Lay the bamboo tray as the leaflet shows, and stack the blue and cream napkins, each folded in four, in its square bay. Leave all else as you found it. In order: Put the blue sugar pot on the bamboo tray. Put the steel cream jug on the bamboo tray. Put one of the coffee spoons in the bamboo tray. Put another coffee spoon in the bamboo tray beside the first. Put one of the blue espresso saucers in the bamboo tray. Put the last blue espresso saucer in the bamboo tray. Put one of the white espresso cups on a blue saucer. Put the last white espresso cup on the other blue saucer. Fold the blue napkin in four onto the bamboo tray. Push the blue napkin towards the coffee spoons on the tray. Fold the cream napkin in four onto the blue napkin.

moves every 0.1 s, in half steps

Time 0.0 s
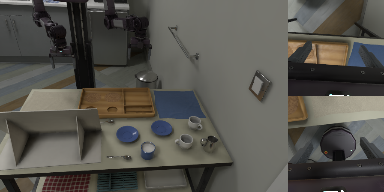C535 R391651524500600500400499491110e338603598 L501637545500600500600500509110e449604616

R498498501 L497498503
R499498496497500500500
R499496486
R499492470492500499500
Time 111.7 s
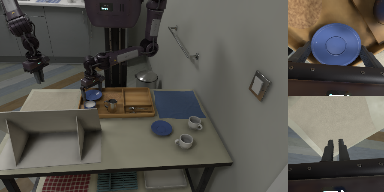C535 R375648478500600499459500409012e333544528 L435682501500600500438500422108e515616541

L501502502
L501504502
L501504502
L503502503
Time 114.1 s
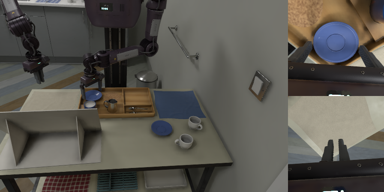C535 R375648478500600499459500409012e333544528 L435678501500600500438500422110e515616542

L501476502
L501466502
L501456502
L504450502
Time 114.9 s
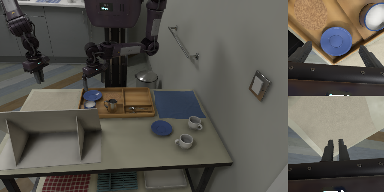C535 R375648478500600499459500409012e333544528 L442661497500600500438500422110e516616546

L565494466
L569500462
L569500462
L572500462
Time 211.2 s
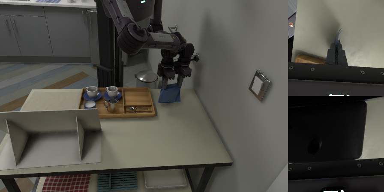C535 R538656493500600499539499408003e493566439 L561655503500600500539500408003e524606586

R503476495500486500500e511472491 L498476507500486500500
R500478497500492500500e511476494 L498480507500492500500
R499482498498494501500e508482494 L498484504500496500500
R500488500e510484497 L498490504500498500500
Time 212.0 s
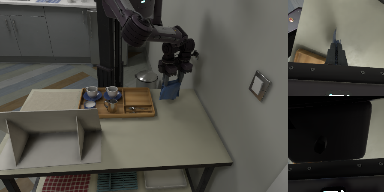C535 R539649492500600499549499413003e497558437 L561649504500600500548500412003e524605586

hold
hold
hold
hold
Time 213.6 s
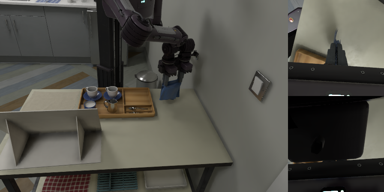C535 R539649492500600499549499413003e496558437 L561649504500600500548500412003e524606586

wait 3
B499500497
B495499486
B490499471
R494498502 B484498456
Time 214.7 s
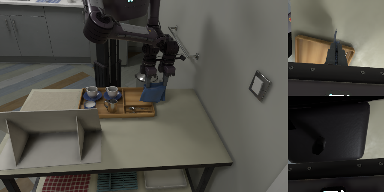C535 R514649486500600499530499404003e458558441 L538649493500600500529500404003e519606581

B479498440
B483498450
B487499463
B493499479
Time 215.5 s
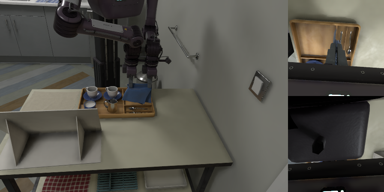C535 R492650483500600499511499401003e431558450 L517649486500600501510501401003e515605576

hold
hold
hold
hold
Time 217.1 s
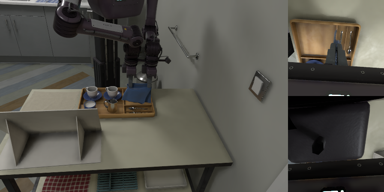C535 R491649484500600499511499401003e431558450 L517649486500600500510500401003e515606576

hold
hold
R500500503500502500500 L500500503
R500502503e503494497 L498502504500502500500
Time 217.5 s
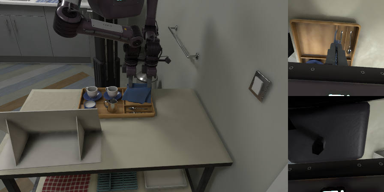C535 R491649484500600499510499401003e431558450 L517649486500600500510500401003e515606576

R500506503e506486495 L498506507
R498510504e507490497 L498510507
R499514506499500498500e504498499 L499512506497498500500
R499514506499498498500 L499514508
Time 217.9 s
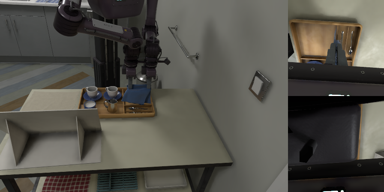C535 R491652484501600499510499400003e432557449 L516652487500600500510500400003e515606578

R496516508497498500500 L498516510497498500500
R496518511 L498518510497498500500
R499520514494500499500 L499518511494498499500
R498520517492498499500 L498520517492500499500
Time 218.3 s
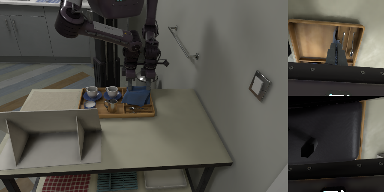C535 R491656485501600498511497401003e433559450 L516655488500600498511498401003e515606581

R499518518492498499500 L499520518492500499500
R499516518493500498500 L499518518492500499500
R497516518494500499500 L497518518494500499500
R497514518494500499500 L497516518494500499500
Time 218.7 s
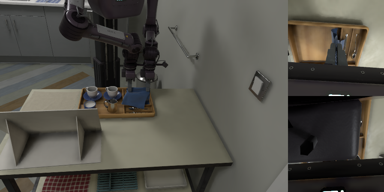C535 R490660489502600491511491401003e436563452 L515660492501600492511492401003e516606588

R498514517492500499500 L498516520494500499500
R499516521492500499500 L498514523492500499500
R498516523494500499500 L498514523492500499500
R498514523494500499500 L499514521494500499500
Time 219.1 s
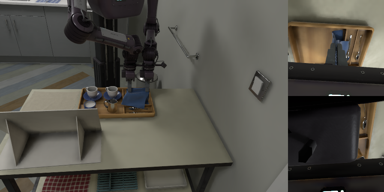C535 R490664493502599486511486402003e440566455 L515664497502599486511486402003e518606595

R498514523493500498500 L498516520494500499500
R496514521493500498500 L498514520493500498500
R495514519494500499500 L496514521493500498500
R496516521493500501500 L496516521493500501500
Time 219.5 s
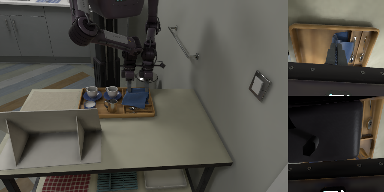C535 R490667497503598482511482402003e443570458 L515667500502598482511482402003e520605601

R498516520492500499500 L498516520493500501500
R496516521492500499500 L498516520493500498500
R496516521493500501500 L496516521493500498500
R498516520494500499500 L496516521492500499500
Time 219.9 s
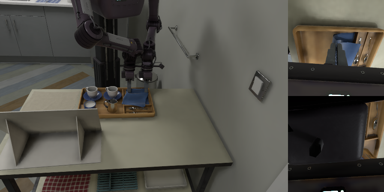C535 R489672502503597476511476404003e447574462 L514671505503597477511477403003e522603607

R497514518493500498500e519512518 L495516519492500499500
R495512519493500498500 L497514518492500499500
R496512521494500499500 L497514518494502499500
R498514520493500501500 L495516519494502499500
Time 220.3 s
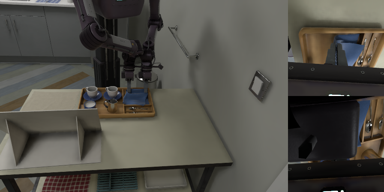C535 R489674506504596472511471405003e451578467 L514674509503596472511471405003e525601612

R497514518492500499500 L497514518493500498500
R495514519493500498500 L498514520493500498500
R497512518494500499500 L497512518494500499500e497492518
R497510518494500499500e500520523 L497510518494500499500e495492517
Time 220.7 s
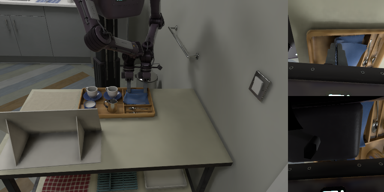C535 R488678510504594466511466407003e454582472 L513678513504594467510467406003e526599616

R497510515 L496508514494500499500e503494513
R497508513496500498500 L494508512494500499500
R496506511 L498506510
R498504510497500500500 L498504510
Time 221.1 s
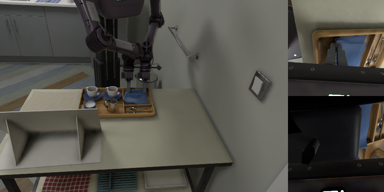C535 R488680513505593464511463408003e454585476 L513680516504593464510463407003e527598619

R498502507 L498502507
R498502504 L498502504497500500500
L497500503
hold
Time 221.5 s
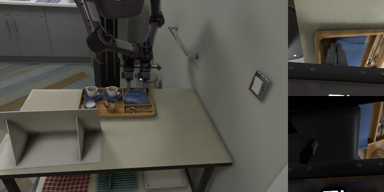C535 R488681514505593463511463408003e454586477 L513681517504593463510462408003e527597620

hold
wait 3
R497500500 L497498500
L496498498
hold
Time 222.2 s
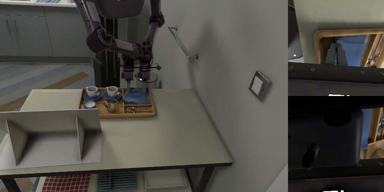C535 R488681514505593463511463408003e454586477 L512680517504593463510462408003e527597620

hold
hold
R498498501499500498521 L498500501500500500522
hold
hold
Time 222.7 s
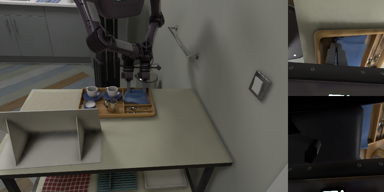C535 R488681514505593463510462408004e454586477 L512681517504593463510463408004e527598620

hold
hold
hold
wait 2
Re484508503
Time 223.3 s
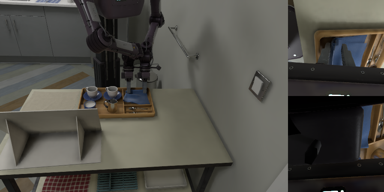C535 R488681514505593462510462408024e454586477 L512681517504593463510463408025e527598620

Re457524507
R496500501e439532511
R496500501500500500500e438530512 L497498500
Re440524512
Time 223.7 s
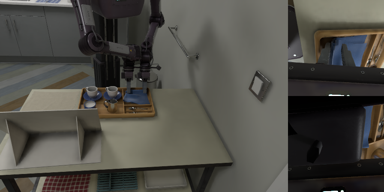C535 R488681514505593463511462408024e442592480 L512681517504593463510462408025e527597620

Re445518508
Re451512506
Re457508504
Re463506502
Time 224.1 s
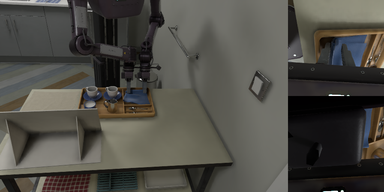C535 R488681514504593463510462408024e431596482 L512680517504593463510463408025e527597620

Re469502500
Re472500500
Re473500499
R498498501
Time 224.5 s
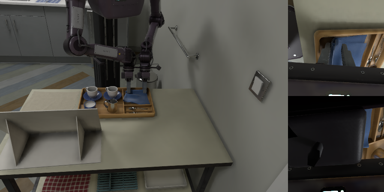C535 R488681514504593463510462408024e424596482 L512681517504593463510463408025e527598620

R497496503 L498496504
R499494506 L498494507
R496490508 L498490510
R496484511 L497486513
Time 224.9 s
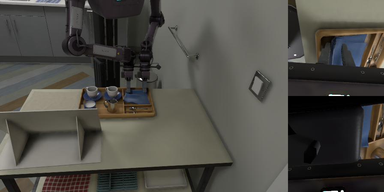C535 R488680515505593463510462408024e423597483 L512680518504593463510463408025e527597621

R497480513 L497482513
R497478513 L496478511502500499500
R497478513504500502500 L498474510506500501500
R497476513508500501500 L499474511508500501500
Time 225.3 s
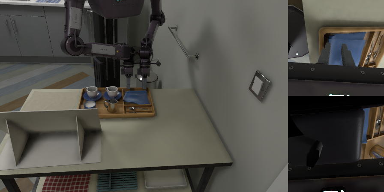C535 R487675518504593464511464407024e420598486 L512675520504593465510464407025e528595623

R498474507510500500500 L498476507510500500500
R498472504511500501500 L497476503511500501500
R498474501513500503500 L497474497513500503500
R499476496514500501500 L499474496514500501500
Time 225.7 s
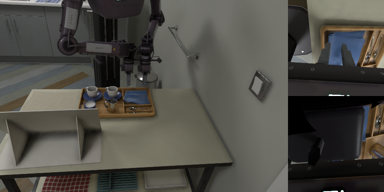C535 R487669518503596473511472404024e411600492 L512669521503596473511473404025e527596622

R501478492516500500500 L501474494517500502500
R502478490516500500500e461506557 L501476492517500502500
R504478492514500501500 L500480487514500501500
R500482490511500501500 L500484487514500501500
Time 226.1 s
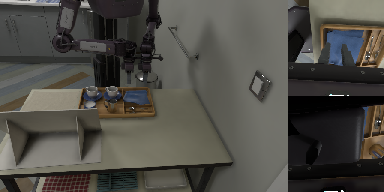C535 R488664516502599485511485402024e403602505 L512664518502599484511484402025e521600616

R498488491508500501500 L499488493511500501500
R498492494504500502500 L499492496506500501500
hold
R500498500500500500500 L498498501
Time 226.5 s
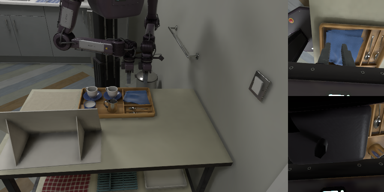C535 R487662515501599489512489401024e402602513 L512662517501599490511490401025e518601613

hold
hold
R502500499 L503498500
R505502493502500499494 L510496500
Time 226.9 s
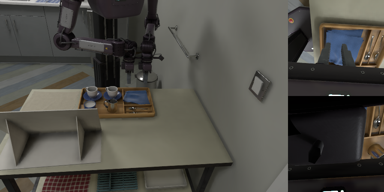C535 R488662514502599489512489401024e402602513 L513662517501599490511490401025e518601613

R510506487503500500500 L520494496
R516508482504500502500 L529492495
R521510475506500501500 L536490494
R521510475504500499494 L538488493
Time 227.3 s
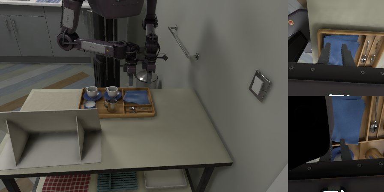C535 R492664510501600493512493401018e406604517 L519661516501599490511490401025e514602612

R513506484 L523492497
R503500495500500500496e520504502
Re523504502
R498500501500500500497 L498500501500500500535
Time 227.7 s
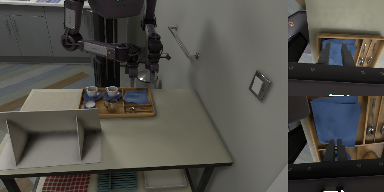C535 R493665507501600494512494401006e410605518 L522660515501599490511490401025e513602611

R507504492503500500500 L510498497500498500500
R518508478506500501500e535506505 L524494491502496499500
R525510470506500501500e545506502 L530490486503492500500
R529512466506500501500 L530492483501488502500
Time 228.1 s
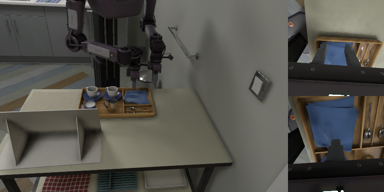C535 R497667503501600497512497401000e417606518 L526659513501600491515491401048e511603607

R527514470508500501500 L526492481501486502500
R524514476511500501500 L523492481503484500500
R522516480511500501500 L523494481503482500500
R522520482514500501500 L521496481503482500500
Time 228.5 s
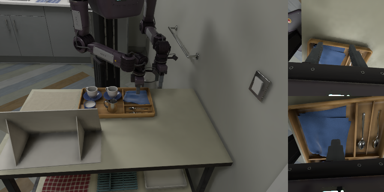C535 R502670498500600504512504401000e426606518 L532657509501600492525492403060e511605601

R520520484517500502500 L519494479503484500500
R519518485517500502500 L521494481504484502500
R516518485516500500500 L521494481504482502500
R514516489516500500500 L519492479503482500500
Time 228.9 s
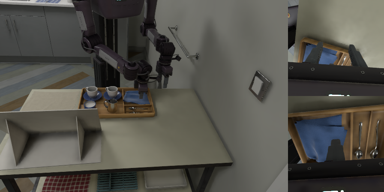C535 R507675493499598519512519402000e437605516 L537656504500600496539496408060e512606593

R509514492517502502500 L521494481503482500500
R506514495517500502500 L522496482503482500500
R503514497514500501500 L520496484503484500500
R502512499514500501500 L517494486503486500500
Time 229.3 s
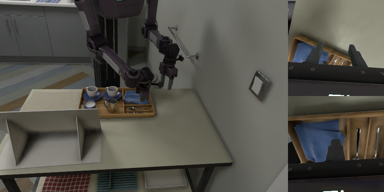C535 R509679492497595530511530405000e445603512 L542656500500600498550498413060e515606587

R500510500513500500500 L516494487503488500500
R501506502510500500500 L514496489503488500500
R501504502508500501500e514492476 L509496492501492502500
R498502501 L505498496500494500500
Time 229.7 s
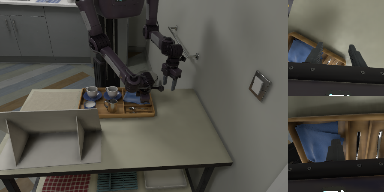C535 R510681492497592539511539409000e448601508 L545655496499600500558501419060e517606582

R497500500503500500500 L502498496
L500498500
hold
hold
hold
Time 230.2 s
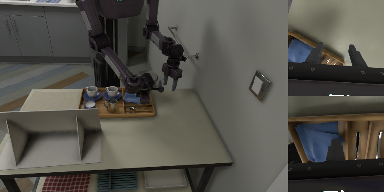C535 R510681491496591541511541409000e449601507 L546655496500600500560500420060e517606582

R498500501
R499502498
R499504498
R498504501
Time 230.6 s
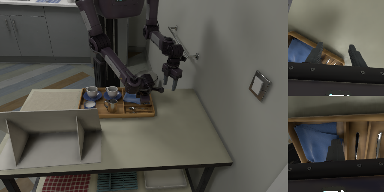C535 R510682491496591541511541409000e449601506 L546655496500600500560500420060e517606582

R498504501
R498504501
hold
R498500501
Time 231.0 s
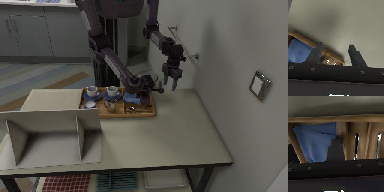C535 R510683491496591541511541409000e448601506 L546655496500600500560500420060e517606582

R498502501
hold
R497502500
R498498501
hold
